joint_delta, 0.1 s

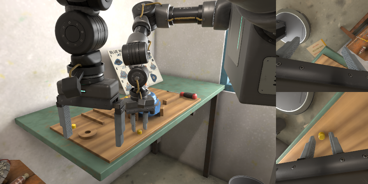R joints 92 7 -123 108 -58 -7 -116, 423 -84 40, 0 0 -100, 82 58 0, 36. L joints 112 41 -114 130 -72 7 86, 420 271 205, 0 0 -100, 100 1 0, 110. Torso joints 767. Base. Camera 217 611 430, 27 -91 -32, -96 -29 -1

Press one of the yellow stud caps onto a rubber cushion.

R487499493491505489492500 L500500500501500500501500 B500500500
